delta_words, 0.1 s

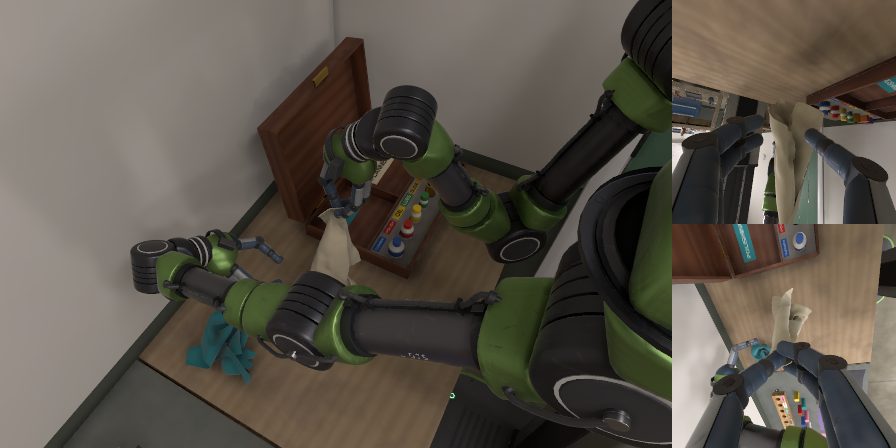R -14 618 521, -15 99 0, 79 12 -60, 0, tips 0 -6 147, 12 1 146, -12 5 148. L -153 800 502, 82 57 -2, 2 1 100, 44, tips 0 31 145, 12 -30 146, -12 -30 146. Base. Camera 983, -3 79 61, 100 3 0

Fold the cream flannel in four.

R left 4 near 17 ccw 1 open 1t500510496i500495498m500490495 L right 1 down 4 away 2 tipaway 0 open 1t500500500i500499500m500499500 B500500500
